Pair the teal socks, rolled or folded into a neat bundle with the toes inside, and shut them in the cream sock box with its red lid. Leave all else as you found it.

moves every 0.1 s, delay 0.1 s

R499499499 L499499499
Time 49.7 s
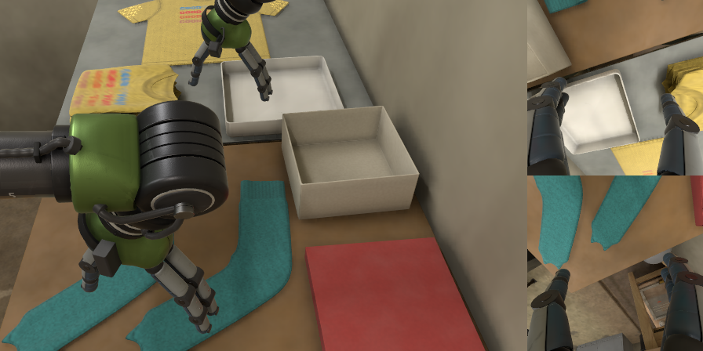C543 R468621332500600500596500472126t500425646i512574647m488574647e403541308 L484628456500600500404500528126t500575645i512426647m488426647e424547419

B501501505
B502504517
R499499500 B504508533
B506512548
B508515560
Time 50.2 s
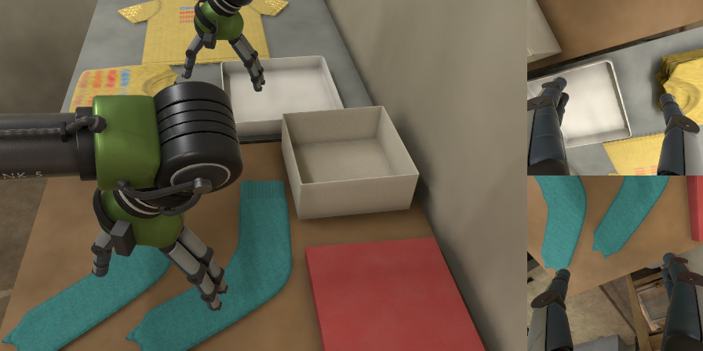C543 R471621341500600500598500478126t500425646i512574647m488574647e407541312 L479628465500600500402500522126t500575645i512426647m488426647e423546424

B508518568
B508518572
B508518570
B508516563
B507513551
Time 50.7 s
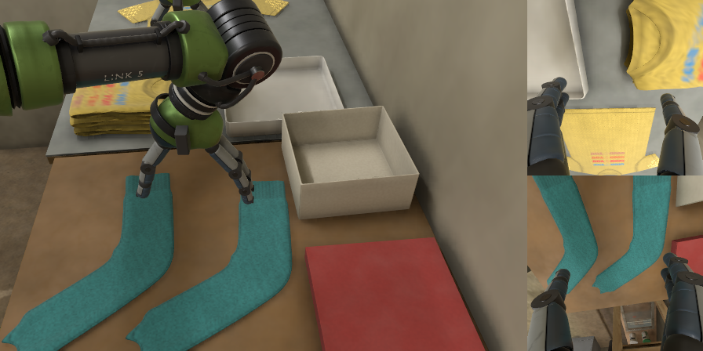C543 R477621376500600500600500500126t500425646i512574647m488574647e421542335 L457629499500600500400500500126t500575645i512426647m488426647e409547447

B505509537
B503505521
hold
hold
hold
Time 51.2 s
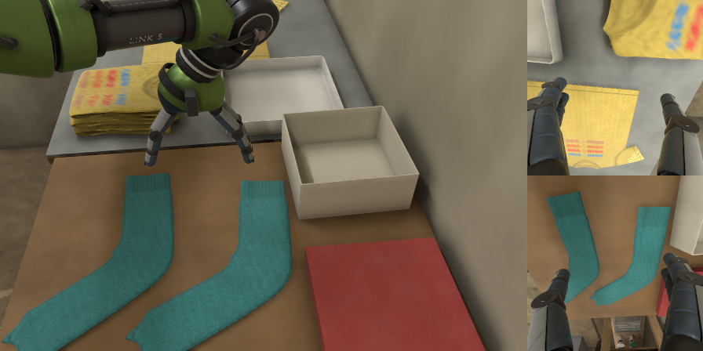C543 R476621395500600500599500512126t500425646i512574647m488574647e425542347 L443629515500600500401500488126t500575645i512426647m488426647e401547458

hold
hold
hold
hold
hold
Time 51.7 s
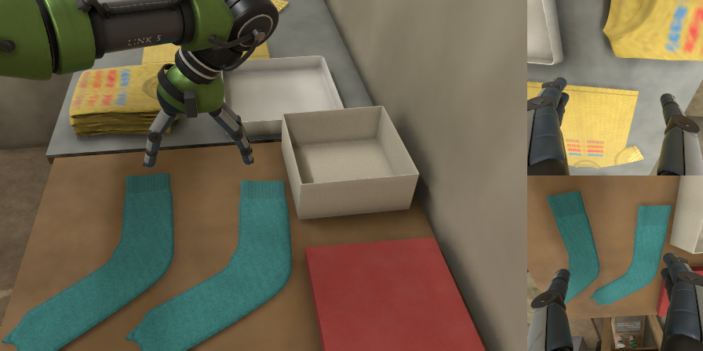C543 R476621395500600500599500512126t500425646i512574647m488574647e425542347 L443628515500600500401500488126t500575645i512426647m488426647e401547457

hold
R498499495500504500500t500501500 L502499492505497495500t500499500i500501500m500501500
R497499492500510500500t500505502i500496501m500496501 L505498484510494490500t500494502i500504502m500504502
R495499485500520500500t500503500i500497500m500497500 L512497469513488485500t500497500i500503500m500503500
R494499479500529500500t500504500i500492500m500492500 L519496456513483483500t500496501i500504501m500504501
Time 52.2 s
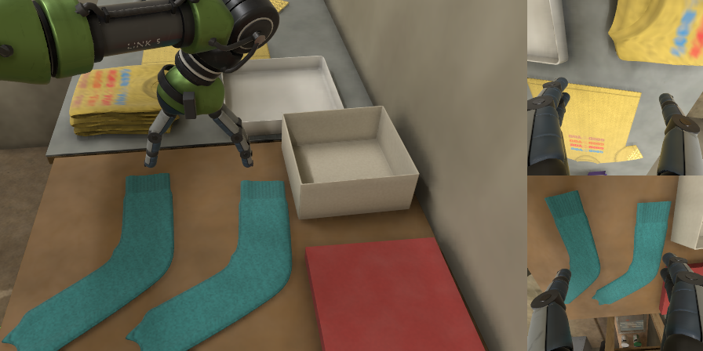C543 R476621394500600500600500508126t500427646i512573647m488573647e425543346 L444628513504600504401504486126t500573646i512427647m488427647e398549454

R493499471500539500500t500502499i500497499m500497499 L526495442508478482500t500488504i500510503m500510503
R493499467500546500500t500507499i500494499m500494499 L532494433503475482500t500495499i500504499m500504499
R492499465501551500500t500510499 L536494429496474484500t500493498i500508498m500508498
R491499464501552500500t500511500i500492500m500492500 L537493427491474487500t500496497i500506498m500506498
R491499464500553500500t500505501i500497501m500497501 L538493427487474490500t500494499
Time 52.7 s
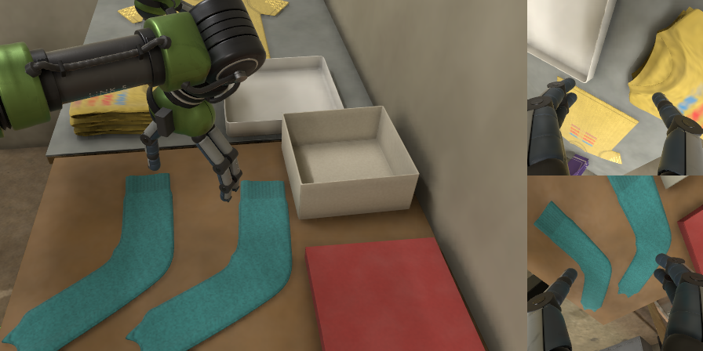C543 R474620382500600500587500451108t500438646i512563646m488563646e415551334 L457626489524595519415530457107t500562646i512439647m488439647e387556438

R491499464500553500500t500508501i500491501m500491501 L538494426486474492500t500493501i500505501m500505501
R491499464500553500500t500502500i500497500m500497500 L539494426484474494500t500498500i500502500m500502500
R491499463500553499500t500509499i500490499m500490499 L539494426484474497500t500493499i500508499m500508499
R491499464500552499500t500509499i500490499m500490499 L540493426483472502500t500491499i500510499m500510499
R491499464500552499500t500510500i500489500m500489500 L540493426483471507500t500489500i500511500m500511500
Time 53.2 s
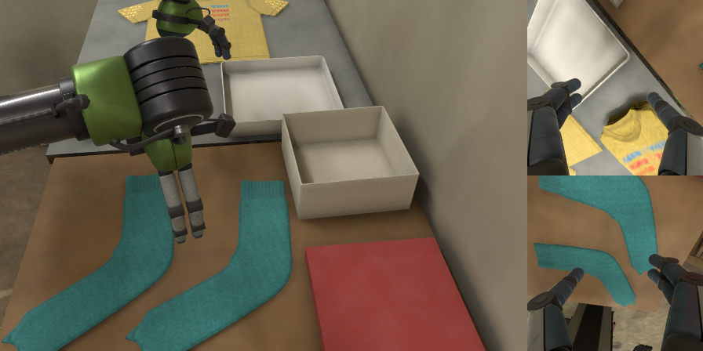C543 R471620367500600500532500405087t500448646i512552647m488552647e397557321 L472624460527596511439526425089t500553646i512447647m488447647e387556433

R491499464500552500500t500511500i500488500m500488500 L541493426485470511500t500497500i500502500m500502500
R491499464500553500500t500506500i500495500m500495500 L541493426487469514500t500490500i500508500m500508500
R491499464500553500500t500515498i500489499m500489499 L541493426491469515500t500495500
R491499465500552499500t500505500i500494500m500494500 L541493427493470515500t500492500i500512500m500512500
R492499468500548499500t500505500i500489500m500489500 L537493431496472511500t500495500i500505500m500505500
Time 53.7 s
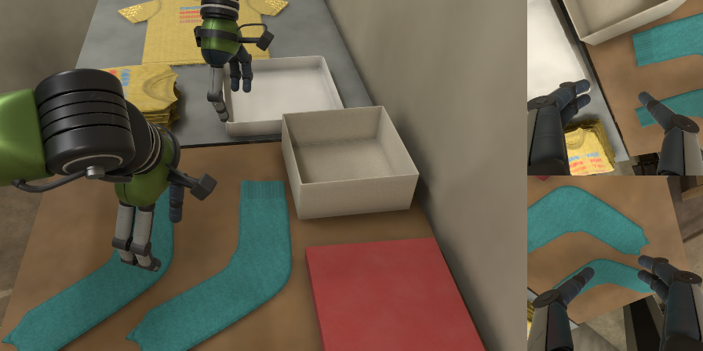C543 R468619353499600500460500408056t500465645i512538646m488538646e379558315 L488621431508600502474504404066t500541646i512458647m488458647e401553432

R493499472500543499500t500504501i500495501m500495501 L532493439497476506500t500495500i500505500m500505500
R495499478500533499500i500495500m500495500 L524495452498481502500t500495500i500505500m500505500
R495499485499524499500t500505500i500495500m500495500 L518496467499486500500t500496500i500505500m500505500
R497499491t500506498i500494499m500494499 L510498481t500493498i500505499m500505499
Rt500513496i500489498m500489498 Lt500498500i500502500m500502500
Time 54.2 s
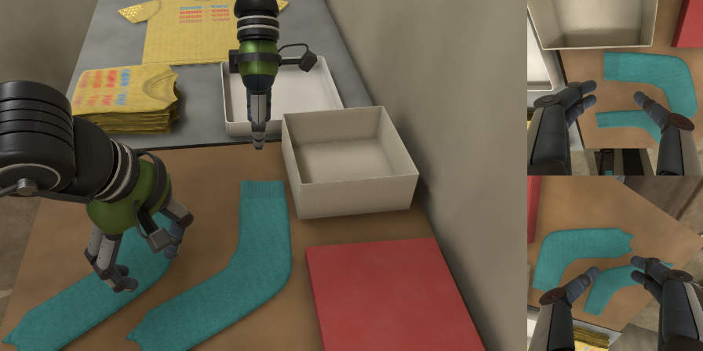C543 R466619343500600501421500439041t500470646i512529647m488529647e367557312 L499619410500600501502501400050t500534646i512467647m488467647e412548426

R499500499500502500500t500503500i500498500m500498500
Rt500497502i500502501m500502501 Lt500502501
Rt500494502
hold
hold
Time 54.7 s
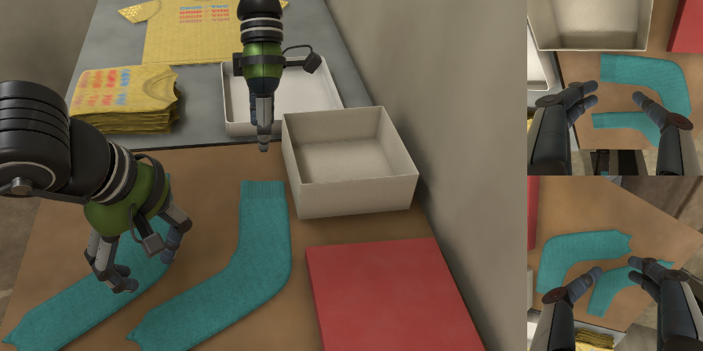C543 R466619342500600501419500442037t500472645i512526647m488526647e367557312 L500619408500600500504500400048t500533646i512468647m488468647e413548425

hold
R498500501 L497499501
hold
R497500501
hold
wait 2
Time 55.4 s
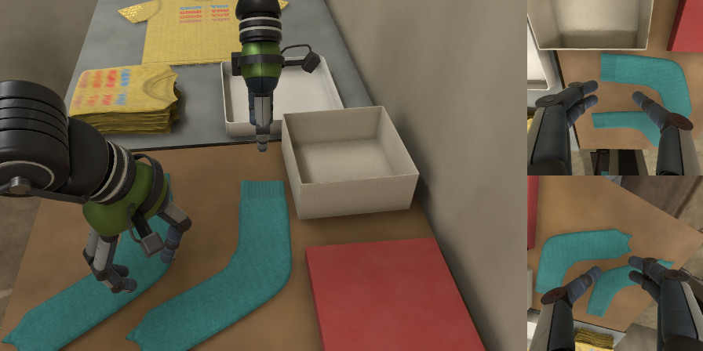C543 R466619342500600501419500442037t500472645i512526647m488526647e366557312 L500619409500600500504500400048t500533646i512468647m488468647e413548426

hold
R499504500e506505501 L499504501e507500500
R499511500e506512501 L498510501e507507500
R499520500e506520501 L498519501e507516500
R499528501e506526501 L498528500e507521500
R499533501e506529501 L499533500e508523500
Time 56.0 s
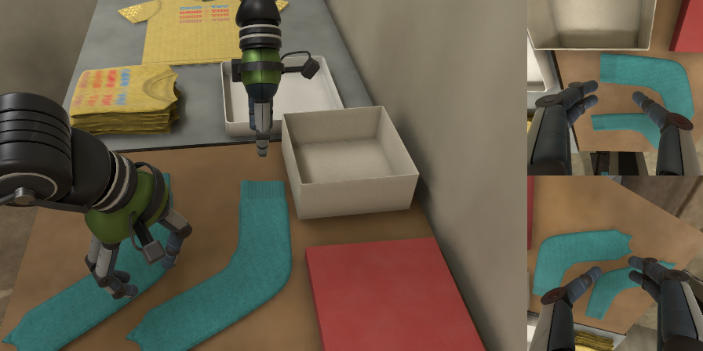C543 R466623342500600501419500442037t500472645i512526647m488526647e366559312 L500623409500600500504500400048t500533646i512468647m488468647e413550426

R499532501e506529501 L499532500e508524500
R499530501e506529501 L499530500e507524500
R499529500e506529501 L498529500e506525500
R499528500e506529501 L498527500e506525500
R499527500e505529501 L498527501e506525500
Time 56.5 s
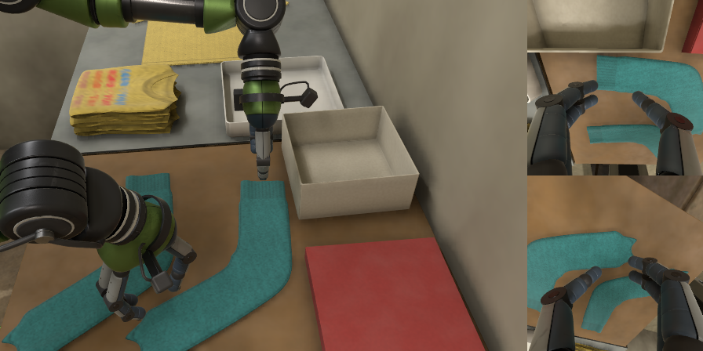C543 R466636343500600501419500442037t500472645i512526647m488526647e366570312 L500635409500600500504500400048t500533646i512468647m488468647e413561426

R499527501e505529501 L499527501e506525500
R499528501e505529501 L499528501e506525500
R499525501e505529501 L499525500e506525500
R499519500e505527501 L499519500e505523500
hold
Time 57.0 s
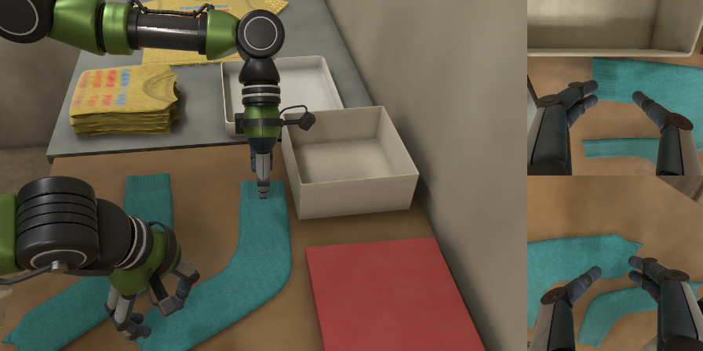C543 R466646343500600501419500442037t500472645i512526647m488526647e366582312 L500646409500600500504500400048t500533646i512468647m488468647e413573426

hold
hold
hold
R499506501 L498505500
R499512501499501500500 L498511500
R499517501 L498516500
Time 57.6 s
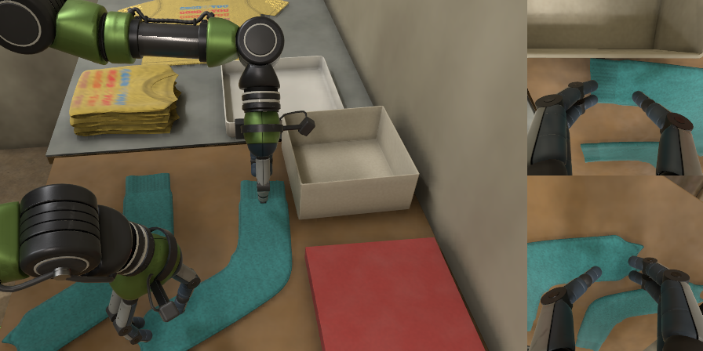C543 R466648342500600501419500442037t500472645i512526647m488526647e366586312 L500648409500600500504500400048t500533646i512468647m488468647e413577426

R499519501 L499518500
R500516500 L499515500500499500500
R499512500 L499511500
L499506500
hold
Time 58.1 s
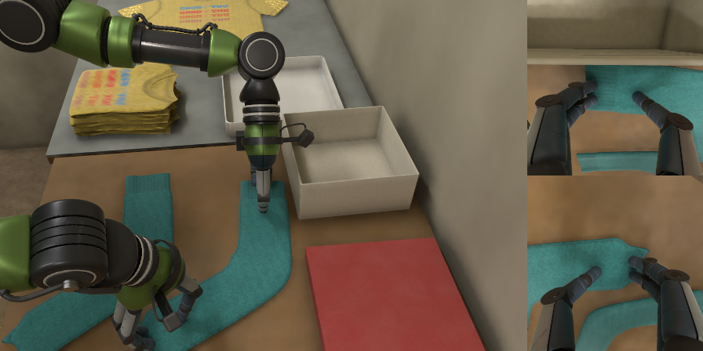C543 R466654343500600500418500442037t500472645i512526647m488526647e367586312 L500654408500600500504500400048t500533646i512468647m488468647e414576426

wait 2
Ri500501500m500501500 L498502500
R499503501i500499500m500499500 Lt500499500
R500503501t500505499i500496499m500496499 L498503499t500494499i500504500m500504500
R501503502t500510497i500492498m500492498 L498503498t500489498i500508499m500508499
R502502502t500513496i500490497m500490497 L499502497t500486497i500511498m500511498
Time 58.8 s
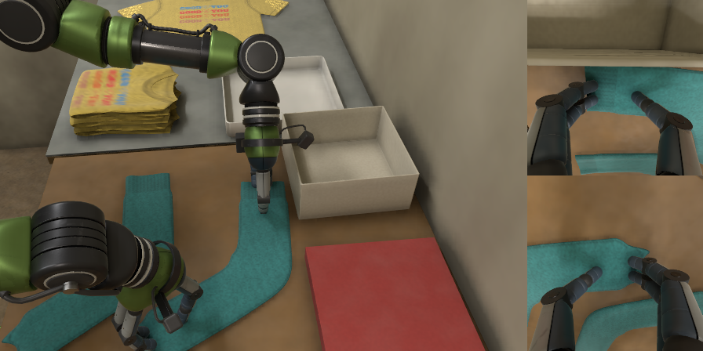C543 R466655343500600500418500442033t500474645i512525646m488525646e368586312 L500655408500600500505500400044t500530645i512469647m488469647e415576425

R502502502t500511497i500491498m500491498 L499502497t500488497i500511498m500511498
R502501502i500493499m500493499 L499501497t500490497i500509498m500509498
R502500502t500505500i500495500m500495500 L498501497t500493498i500507499m500507499
R501500503t500504500i500496500m500496500 L498500496t500495499i500506499m500506499
R501500503t500504500i500496500m500496500 L498500496t500496500
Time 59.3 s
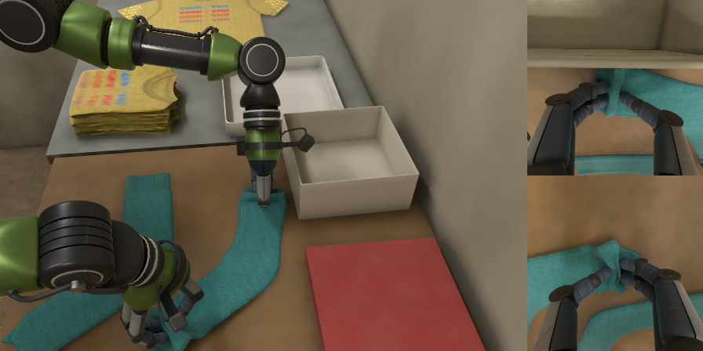C543 R467655343500600500418500442009t500488642i512513644m488513644e369586312 L500655407500600500505500400014t500514641i512483644m488483644e415576425

R502500503t500505499i500495499m500495499 L499500496t500496500i500504500m500504500
R502500502 L499500497i500504500m500504500
R503500502t500504499i500496499m500496499 L499500497t500497500i500504500m500504500
R502500503m500496500 L499500497t500497500i500504500m500504500
R502500503t500503500i500497500 L499500496t500496500i500504500m500504500
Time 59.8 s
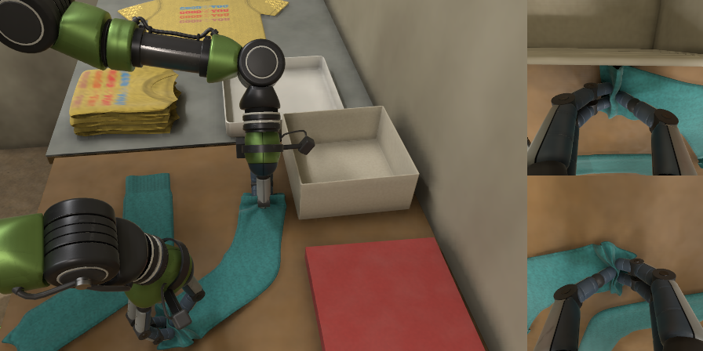C543 R468655344500600500418500442000t500493641i512508643m488509643e370587312 L500655405500600500505500400003t500509641i512489644m488489644e415576424

R502500503i500497500 L499500496t500496499i500504500m500504500
R502500503t500504499i500496500m500496499 L498500496t500496499
R502501502m500495499 L498500497t500495498i500504499m500504499
R501501502t500505499i500495499 L498500497i500504499m500504499
Rt500505498m500495498 L499500497m500504499
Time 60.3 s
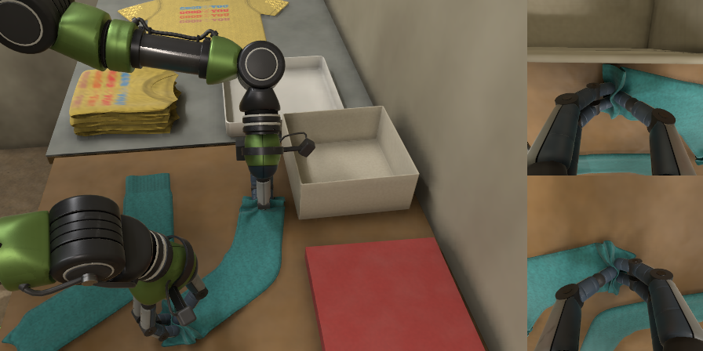C543 R469655345500600500418500442000t500493642i512507644m488508644e371587313 L500655404500600500505500400000t500507642i512491644m488491644e415576424

Rt500506498i500495498m500495498 L499500496i500504499
Ri500494498m500494498 L499500496m500504499
Li500504499
Lt500495499
Li500505499
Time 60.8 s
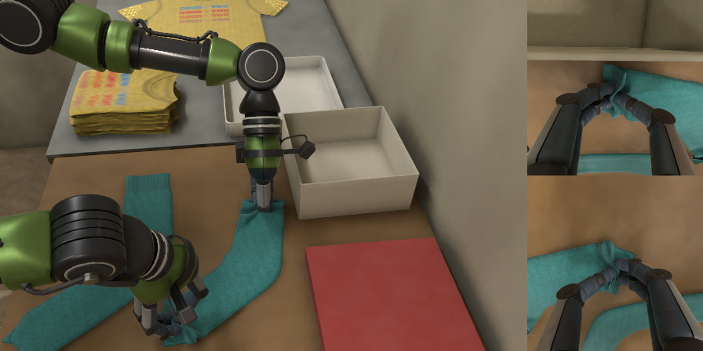C543 R470655345500600500418500442000t500493642i512507645m488507645e372587313 L500655402500600500505500400000t500507642i512492644m488492644e415576423

Lt500494498m500504499
Lm500505498
R499501500 Lt500493497i500506498
R499498500 L499498501
R499495500 L499495501
R498488501m500494498 L498488501
R497481501 L496480500m500506498
R493472501t500507498 L492471501
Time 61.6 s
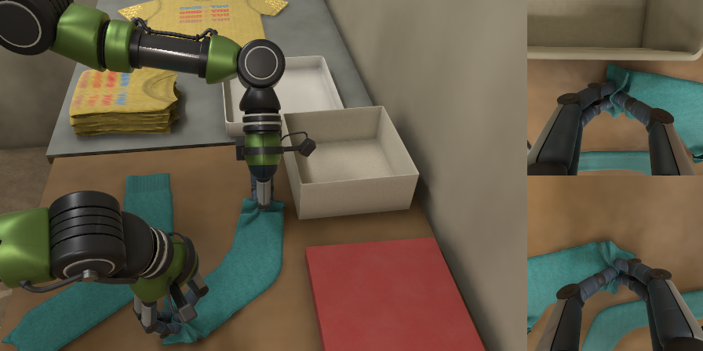C543 R470653345500600500418500442000t500493643i512507645m488507645e372587313 L500653403500600500505500400000t500507642i512492645m488492644e414576423

R490466501500499499500t500507497 L489465501
R488464501i500494498 L486463502499499500500
R487465501500499500500i500493497m500493497 L485465502
R489472500t500507497 L486472502
R491479500500499501500 L489480501500499500500
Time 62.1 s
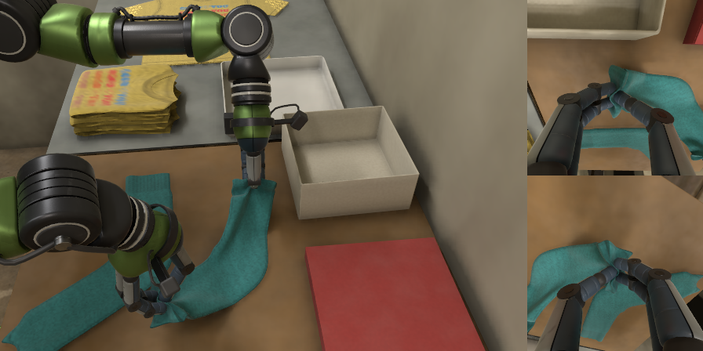C543 R466640346501600500419500442000t500494643i512507645m488507645e368586311 L496640403500600500506500400000t500507643i512492645m488493645e408579424

L493488501
L496494500
R498498501
L498500500500500501500
hold
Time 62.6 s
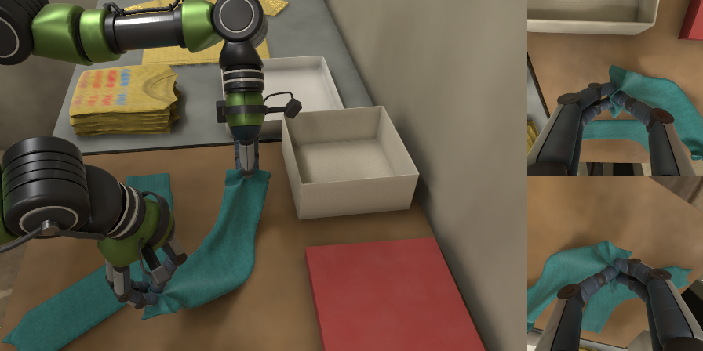C543 R465636346500600500419500441000t500494643i512507645m488507645e366586311 L494636403500600500506500400000t500507643i512492645m488493645e405580424

hold
R499500500
R497500500 L496500501
R493500500500499499500 L491499501
R485500501 L482499502500499500500
R475500501500498500500 L471499503500498499500
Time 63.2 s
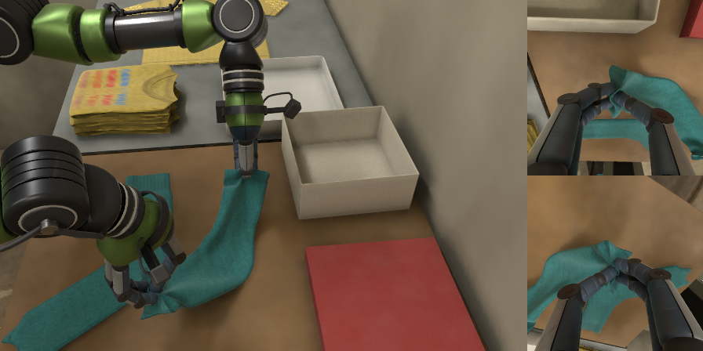C543 R464636346500600500419500441000t500494643i512507645m488507645e366586311 L493636403499600500506500400000t500507643i512492645m488493645e405581424

R466499502500497500500 L460499504500497499500
R458500502500496500500 L450500505500496500500
R454502502500496500500 L446502505500495500500
R454507501500496500500 L446507505500496500500
R456513501500496500500 L449513505500496500500
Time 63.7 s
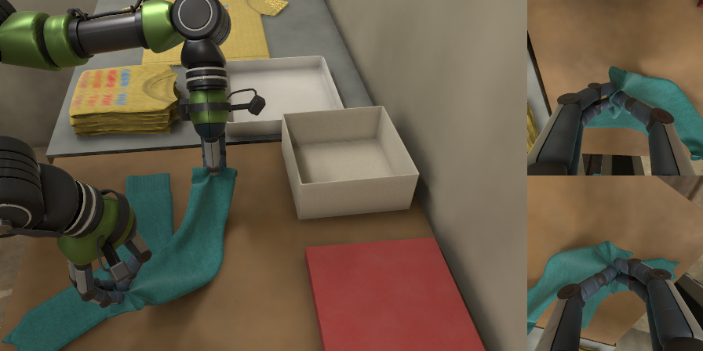C543 R451636346500600500422500438000t500494643i512507645m488507645e355583306 L478636405500600500510500401000t500507643i512492645m488493645e389585425

R461519501500496500500 L453519505500497501500
R464524501500496500500 L458523504500497501500
R468526501 L461526504500497501500
R470526501500497500500 L465526503500497500500
R473524501 L467525503500497500500
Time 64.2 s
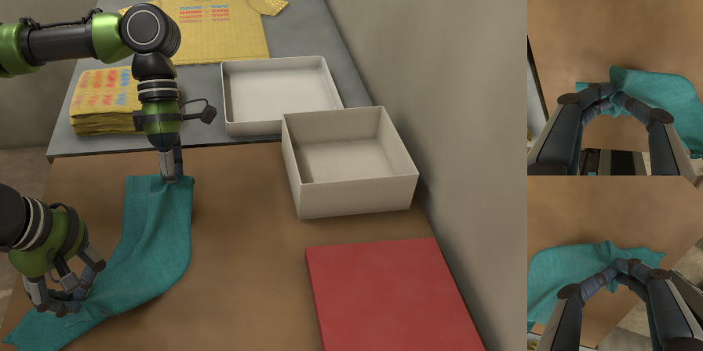C543 R436643346500600500425500434000t500494643i512507645m488507645e345577297 L460643406500600500515500401000t500507643i512492645m488493645e370587425

R476522501500498500500 L472521503
R479518501500498500500 L476518502500498500500
R484514501 L482514502
R489510501 L487510501
R492506501t500506498i500494498m500494498 L491506502t500494498i500505498m500504498
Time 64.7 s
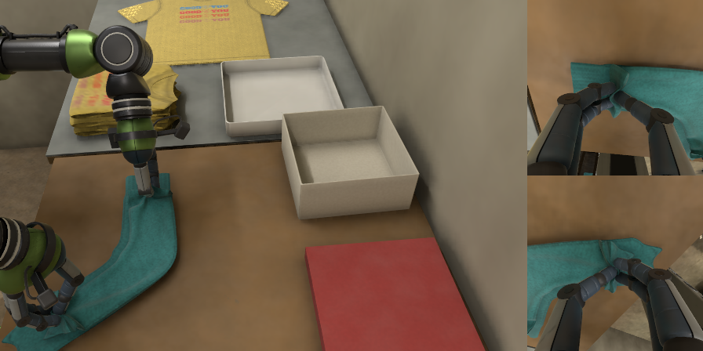C543 R427651346500600500427500431000t500494643i512507645m488507645e342574291 L449651407499600500518500402000t500507643i512492645m488493645e359587425

R494503500t500501499i500499499m500499499 L494503504t500499500i500501500m500501500
R495501499500500499500t500490502i500509501m500509501 L496501507499500499500t500511502i500490501m500490501
R494500497501500499500t500486502i500513501m500513501 L497499510t500515503i500487502m500487502
R493499496501500498500i500511501m500511501 L497499512498500499500i500489501
R493499496t500486501i500514501m500514501 L497499513t500514501i500486501m500486501
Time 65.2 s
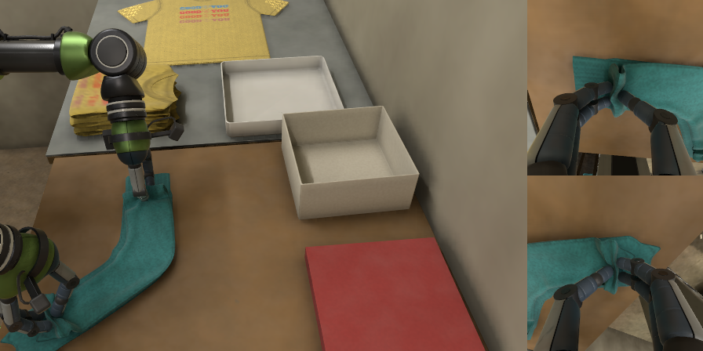C543 R425653346501600500427501431010t500486645i512513646m488513646e341573289 L447652409500600499518499402013t500515645i512485646m488485646e357587425

R493499496501500499500t500494500i500507500m500507500 L497500512498500500500t500507500i500493500m500493500
R494500497501500499500t500488500i500512500m500512500 L497500510t500512500i500488500m500488500
R496500498501500499500t500492500 L497500507
R497500499 L498500505499500500500
hold
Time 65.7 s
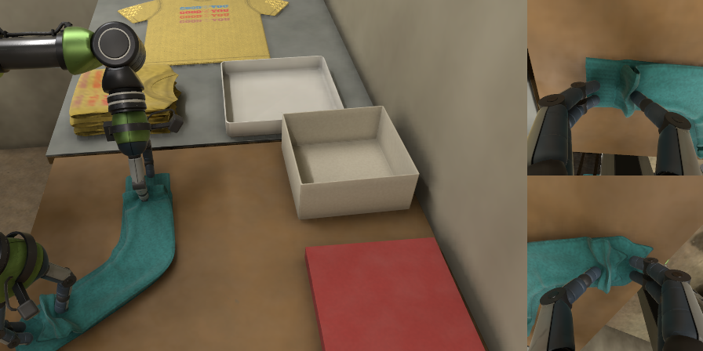C543 R423652344502600502427503431043t500469645i512529647m488529647e338571288 L446652413500600497519497402046t500532646i512469647m488469647e356586424

L499500501
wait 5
L500501500
hold
hold
hold
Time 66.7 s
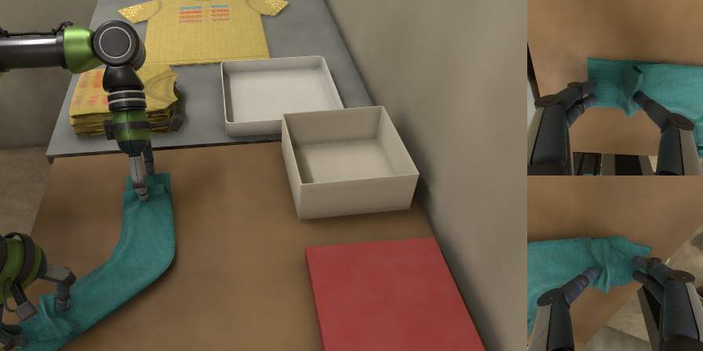C543 R423652344503600502427503431047t500467645i512532647m488532647e337571288 L446652413500600496519496402051t500535646i512467647m488467647e357586424

R499501501 L499501501
R499503501 L500503501
R499505501501501500500 L501505501
R499507501 L501507500500501499500
R499507500 L501506500
R499505500 L501506500
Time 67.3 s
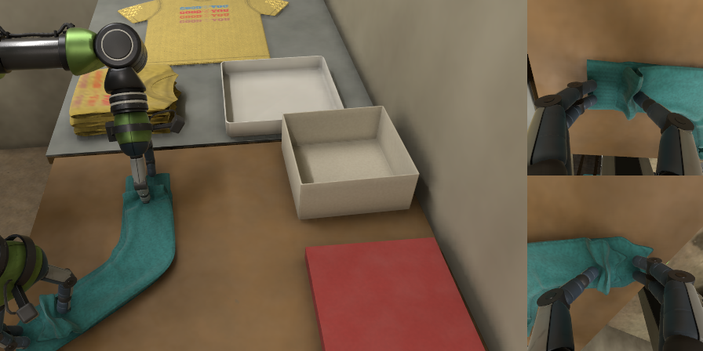C543 R423653344503600502427504432047t500467645i512532647m488532647e337571288 L447653413500600496518496402051t500535646i512467647m488467647e357587424

R499503500
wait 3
Rt500499500 Lt500500499
Lm500499500
Rm500501500
R499502501 L499501501500500500500
Lt500498500i500502500m500502500
R500502502t500504499i500497500m500497500 L499502499t500497500i500503500m500503500
R501502503t500503500 L499502498i500503500
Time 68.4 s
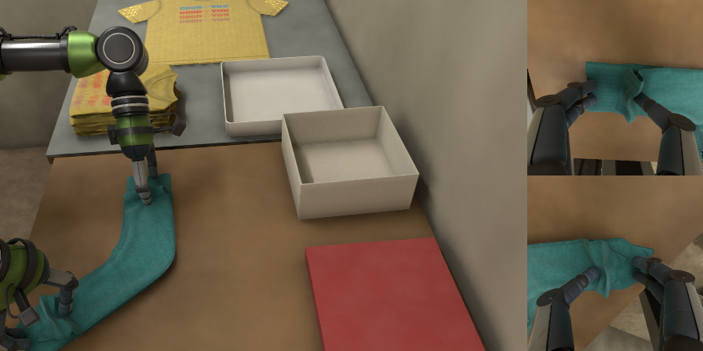C543 R423655344502600503427504432048t500467645i512532646m488532646e337572289 L447654413501600497518497402050t500534645i512467647m488467646e358587424

R502502503t500502500i500498500m500498500 L499501497
R502502503t500507499i500495499m500495499 L499501497t500494499i500505499m500505499
R502502503t500512497i500491498m500491498 L499501496t500496500i500504500m500505500
R501501504t500512497i500490498m500490498 L500501496t500496500i500504500
R501501504t500510498i500491499m500491499 L500501497t500497501i500504501m500504501
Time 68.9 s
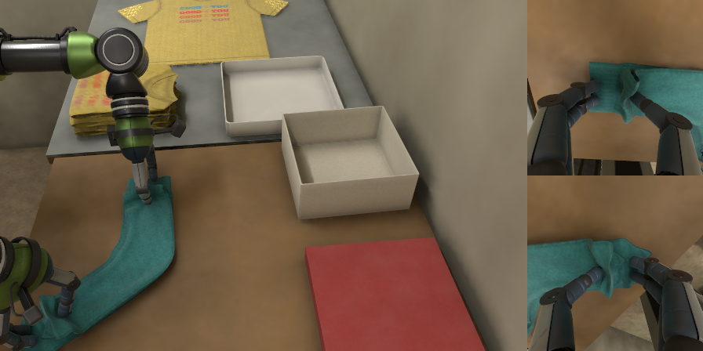C543 R424655345502600503427504432034t500475644i512526645m488526645e338572289 L448655412501600497518497402040t500529645i512472646m488472646e358587424

R501500504t500507498i500493499m500493499 L500501497t500499500i500501500m500501500
R502501503t500506499i500494500m500494500 L499501497t500494499i500505499m500505499
R502500503t500506499i500495499m500495499 L499501497t500496500i500505500m500505500
R501501503i500495500m500495500 L499501497
R501500504t500505499i500495499m500495499 L500501497t500497501i500503501m500504501
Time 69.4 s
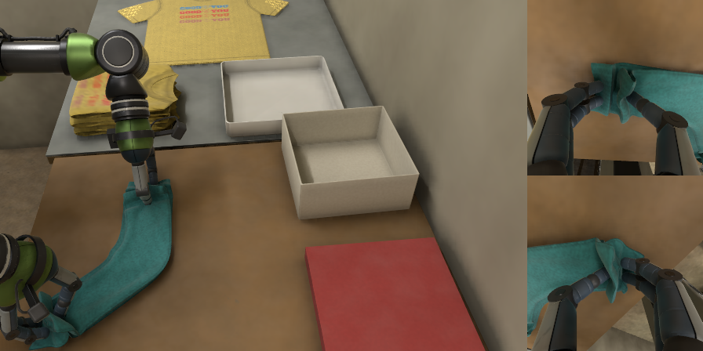C543 R425655346503600503427504432012t500487641i512515644m488515644e340573290 L448655411501600497518497402030t500524645i512477646m488477646e358587425

R501500504 L500501496t500497500i500504500m500504500
R502500504t500504500i500496500m500496500 L500501496t500496500i500505500m500505500
R502500503m500496500 L499501496t500496500i500505500m500505500
R502500503t500504500i500496500 L499501497t500496500i500504500m500505500
R502500503t500505499i500495499m500495499 L499501497t500496500i500505500m500504500
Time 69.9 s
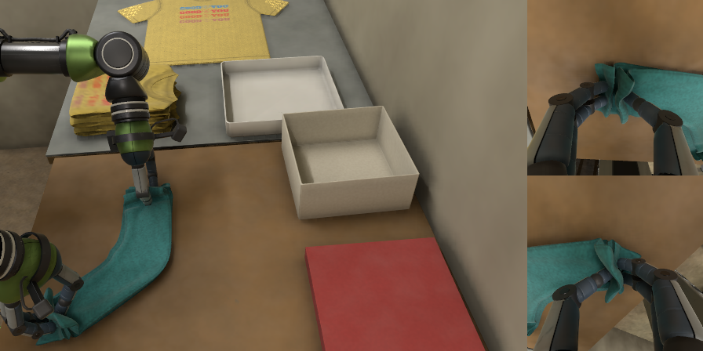C543 R426655347502600503427504432003t500491642i512511644m488511644e341574290 L448654409501600497518497402019t500519645i512483646m488483647e358587425

R502501504 L500501497t500496500i500505500m500505500
R502501504t500505498i500495498m500494498 L500501497t500496500i500505500
Rt500506498i500494498 L500502497t500496500i500505500m500505500
L500502497t500496500i500505500m500505500
R500501502 L499502497t500496500i500505500m500505500
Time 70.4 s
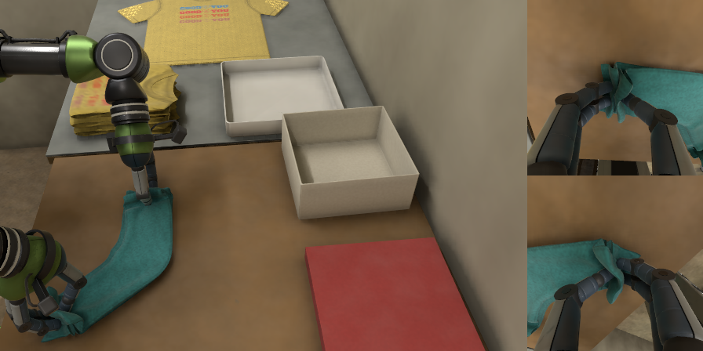C543 R427655348503600503427504432001t500492642i512510644m488510645e342574290 L448654408501600497518497402008t500514645i512489647m488489647e358587425

Rm500494498 Lt500495500i500506500m500506500
L499502498t500499500i500507499m500507499
Lt500498499i500503499m500503499
R499500501 Lt500493497i500506497m500506497
R500498502 L498501500t500488495i500509496m500509496
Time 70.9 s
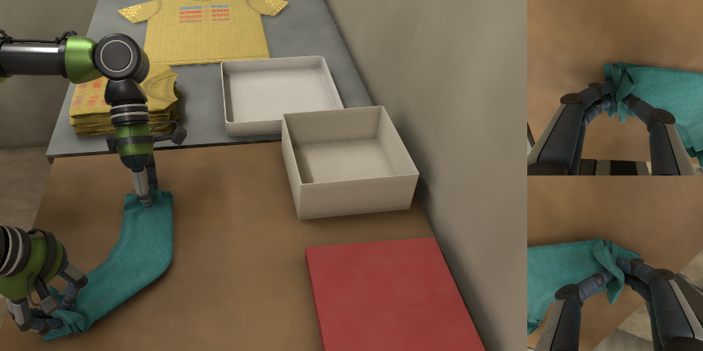C543 R428655348503600503427504432001t500492642i512509645m488510645e343575290 L449654407501600497518497402005t500514646i512491648m488492648e359587425

R502494503500499500500 L498499501t500484493i500513494m500512494
R505488506500498500500 Lm500512495
R508481509500497500500m500494498 Li500512495m500512495
R512476513499495500500 L499500500
R517472518498493501500
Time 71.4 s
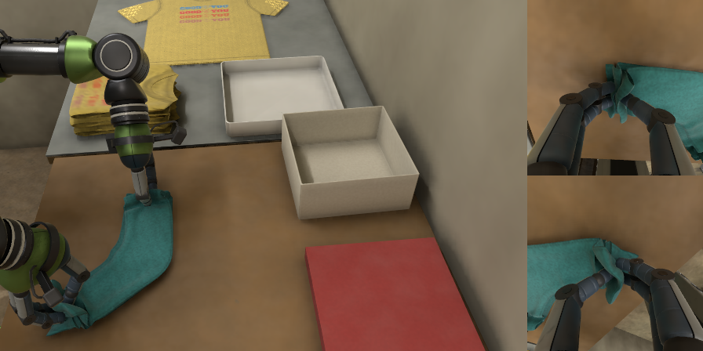C543 R429652349502600503428504431000t500492642i512509645m488510645e344575291 L448654407501600497518496402003t500512646i512492647m488492647e358587425

R522472523497490503500t500506498m500494498
R526473527496487504500
R528479532494484505500
R528486536493481505500t500507497i500494498
R525496539493479505500
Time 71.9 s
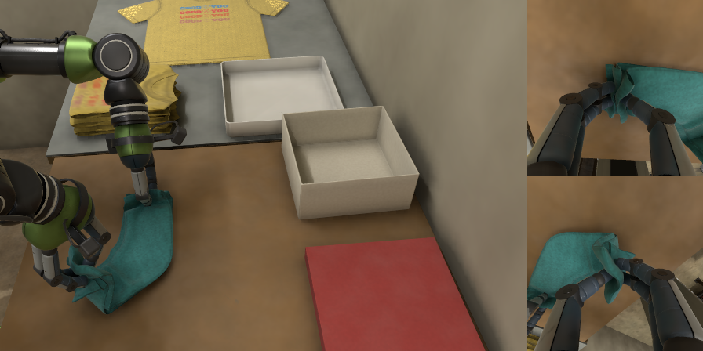C543 R438641358499600499438498421000t500492643i512509644m488509645e355581297 L448654407501600497518497402003t500512646i512492647m488492647e358587425

R522505540493478504500
R517513539494480503500m500493497
R513519536494484503500
R509520530495489502500
R507519524
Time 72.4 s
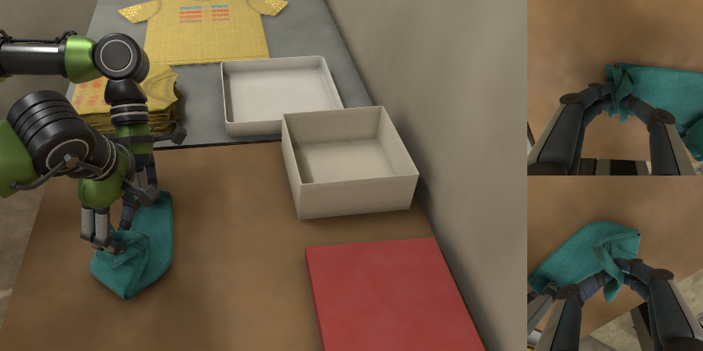C543 R447643373495599488463487408000t500493643i512508645m488509645e374587309 L448654407501600497518497402003t500512646i512492647m488492647e358587425

R505515517498497501500
R503511511
hold
hold
R499501501
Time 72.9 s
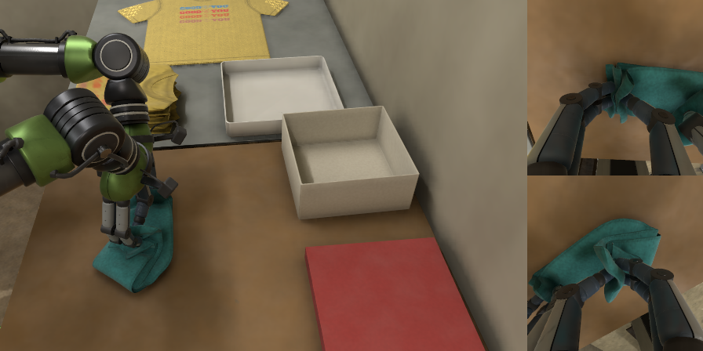C543 R449649380494599484468483407000t500493643i512508645m488509645e381587315 L448654407501600497518496402003t500512646i512492647m488492647e358587425

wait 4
R499499500t500505498i500495498m500494498
R499497500t500499500i500501500m500499500
R499492499501500499500t500490502i500508501m500507501
R499484498503500499500t500490503i500508502m500507501
R500474493505499498500t500485502i500514502m500514501
